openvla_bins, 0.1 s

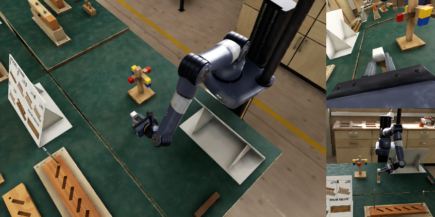R -141 43 1173, -60 -39 69, 76 -54 36, 25. Base. Camera 1902, 0 -56 -83

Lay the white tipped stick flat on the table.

128 128 128 128 128 129 0 128 128 128
